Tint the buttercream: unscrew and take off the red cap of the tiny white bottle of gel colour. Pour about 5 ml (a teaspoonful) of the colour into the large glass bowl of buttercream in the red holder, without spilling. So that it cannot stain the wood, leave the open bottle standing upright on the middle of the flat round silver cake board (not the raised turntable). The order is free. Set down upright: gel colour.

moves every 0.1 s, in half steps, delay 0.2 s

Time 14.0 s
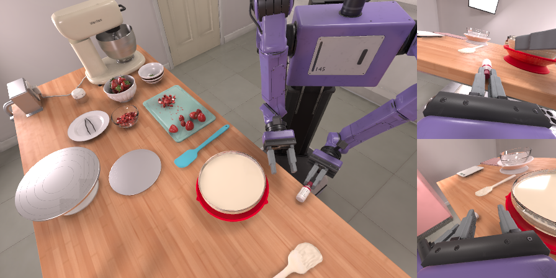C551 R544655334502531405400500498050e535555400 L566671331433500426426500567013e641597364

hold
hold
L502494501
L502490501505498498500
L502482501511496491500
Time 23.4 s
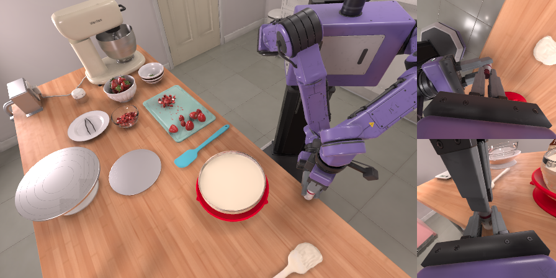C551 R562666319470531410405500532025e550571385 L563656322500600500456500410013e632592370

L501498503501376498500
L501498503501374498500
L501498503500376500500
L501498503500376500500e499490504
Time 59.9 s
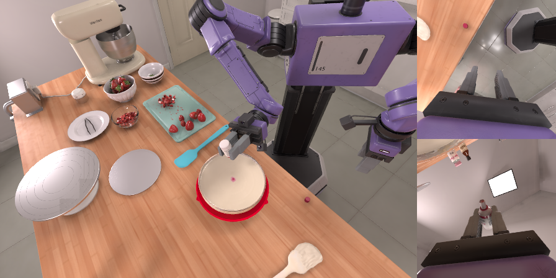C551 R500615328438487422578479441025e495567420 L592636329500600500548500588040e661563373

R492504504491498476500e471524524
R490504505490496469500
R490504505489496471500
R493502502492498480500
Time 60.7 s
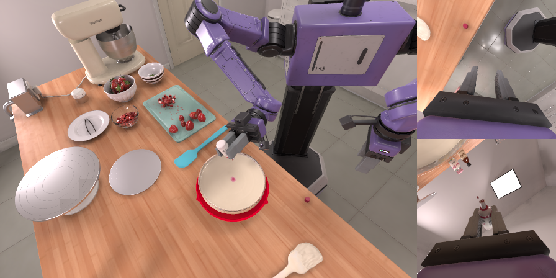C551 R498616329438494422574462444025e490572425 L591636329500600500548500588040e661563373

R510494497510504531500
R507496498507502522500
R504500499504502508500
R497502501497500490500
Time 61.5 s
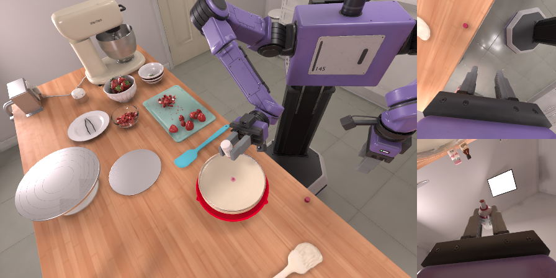C551 R500615328438490422577472442025e492569423 L592636329500600500548500588040e661563373

hold
R504498499503500510500
R510494497509502522500
R511494498512504532500
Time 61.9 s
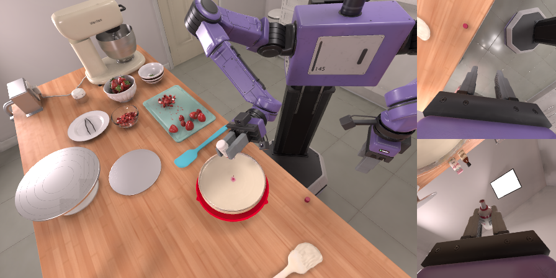C551 R498616329438494422574461445025e489572425 L591636329500600500548500588040e661563373

R510494497510504531500
R507496498507502522500
hold
R497502501497500490500
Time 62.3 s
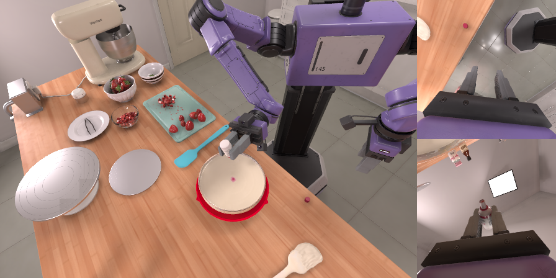C551 R500615328438487422578479441025e495567421 L592636329500600500548500588040e661563373

R492504504491498476500
R490506505488496468500
R490504503490496469500
R493502502492498480500
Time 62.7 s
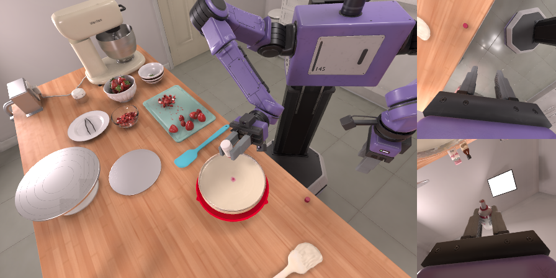C551 R500616328438490422577472442025e492570423 L592636329500600500548500588040e661563373

hold
R504498499503500510500
R509496499507502522500e517484482
R511494498510504531500
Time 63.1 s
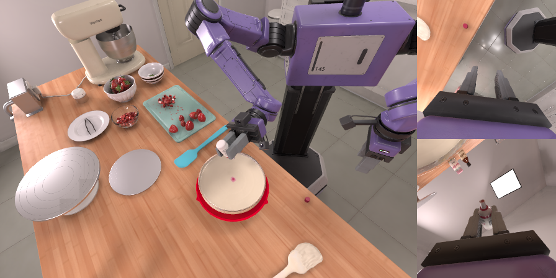C551 R498616329438494422574461445025e489572426 L591636329500600500548500588040e661563373

R510494497510504531500
R508496496509502522500
R503498499504502508500
R497502501497500490500
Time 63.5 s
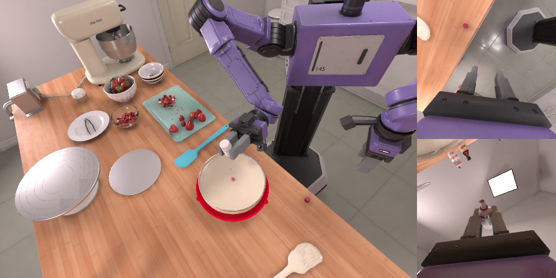C551 R500615328438487422578479441025e495567421 L592636329500600500548500588040e661563373

R492504504491498476500
R490506505490496469500
R490504505490496469500
R493502502492498480500
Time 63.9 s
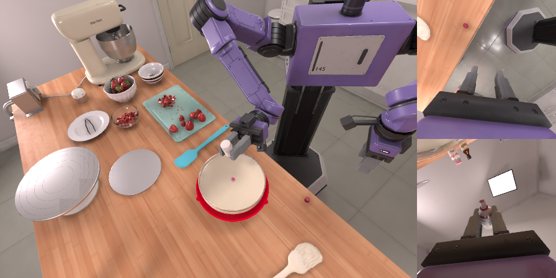C551 R500616328438490422577472442025e492570423 L592636329500600500548500588040e661563373

hold
R505498498503500510500
R509496499507502522500
R507496498506502519500e514486484
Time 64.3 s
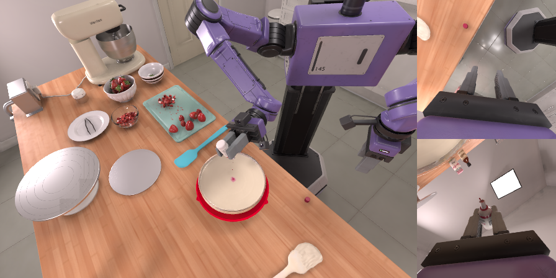C551 R498616329438494422574461444025e490571425 L591636329500600500548500588040e661563373

hold
R500498500
hold
hold
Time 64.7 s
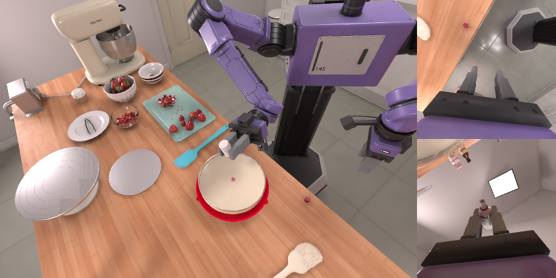C551 R499615328438490422576470443025e492570423 L592636329500600500548500588040e661563373

hold
R504498499506500513500
R509496499509502522500
R507496498507502522500
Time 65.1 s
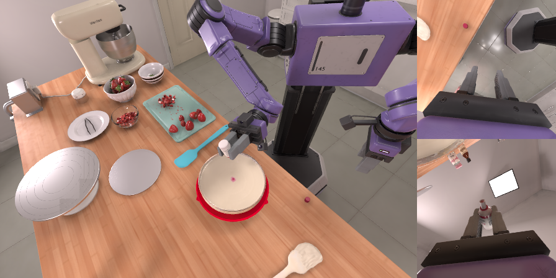C551 R499615328438490422576471443025e492569423 L592636329500600500548500588040e661563373

R504498499503502510500
R497502501497500490500
R492504504491498476500
R488506504488496468500
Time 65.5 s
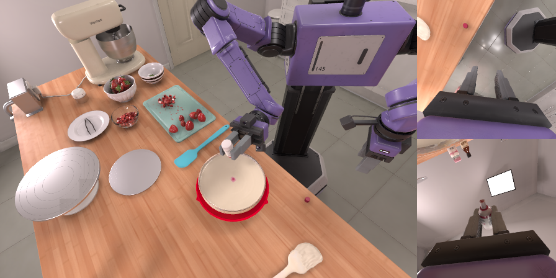C551 R500615328438487422578481441025e495567421 L592636329500600500548500588040e661563373

R489504502489496471500
R493502502492498480500
hold
R504498499503500510500
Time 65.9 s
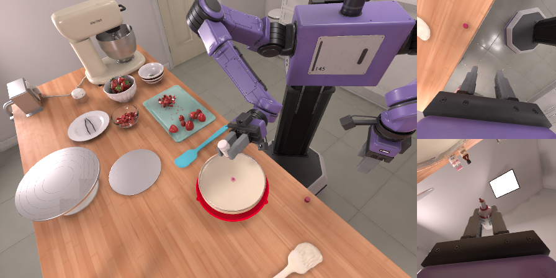C551 R498616329438493422574463444025e489572425 L591636329500600500548500588040e661563373

R510496497509502522500e517484482
R511494498512504532500
R511494498510504531500
R507496498507502522500
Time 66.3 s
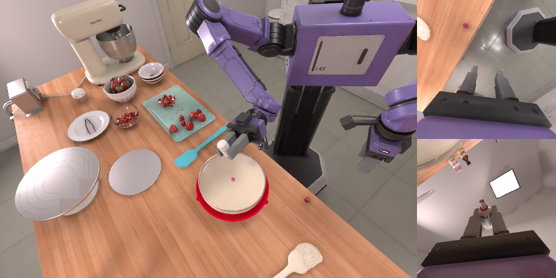C551 R499616329438491422576470443025e492569423 L592636329500600500548500588040e661563373

R503498499504502508500
R497502501497500490500
R492504504491498476500
R490506505488496468500
